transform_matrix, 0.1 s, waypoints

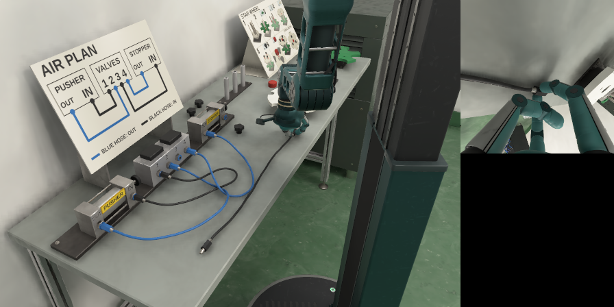R 91 -377 832, -22 -49 -85, -34 -77 53, 22, tips 0 29 105, 12 7 150, -12 7 150. Base. Camera 210 793 1534, 7 -83 -56, -100 -6 -3
matrix: 0.914 -0.343 -0.216 0.091 -0.406 -0.774 -0.486 -0.377 -0.001 0.532 -0.847 0.832; gripper: 0.022; thumb: 0.000 0.029 0.105; index: 0.012 0.007 0.150; middle: -0.012 0.007 0.150
base: 0.000 0.000 0.000

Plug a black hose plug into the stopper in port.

matrix: 0.963 -0.219 -0.158 0.106 -0.270 -0.781 -0.563 -0.379 0.000 0.584 -0.812 0.874; gripper: 0.007; index: -0.004 -0.003 0.139; middle: 0.004 -0.003 0.139
base: 0.000 0.000 0.001
